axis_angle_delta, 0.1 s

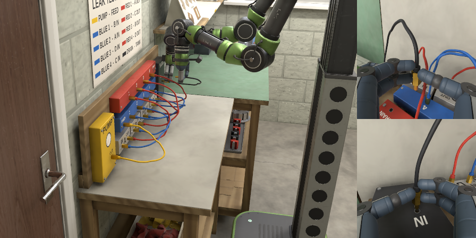R 619 -214 963, 3 26 -96, -10 96 26, 4, tips 0 -10 126, 12 10 131, -12 12 131. L 511 -14 1058, 0 -50 -87, 0 87 -50, 4, tips 0 10 126, 12 -10 131, -12 -12 130. Base. Camera 212 1700 1614, 17 -90 -40, -98 -19 2

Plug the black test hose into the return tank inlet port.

right position: 0.9 -0.1 -0.1; rotation: -0.32 -0.77 -0.56 0.6; gripper: 0.0; thumb: 0.0 0.9 -0.5; index: 0.0 -1.1 -0.6; middle: 0.0 -1.0 -0.5
left position: 0.0 0.0 0.0; rotation: 0.13 0.68 -0.72 0.1; gripper: 0.0; thumb: 0.0 -0.9 -0.5; index: 0.0 1.0 -0.6; middle: 0.0 1.0 -0.6
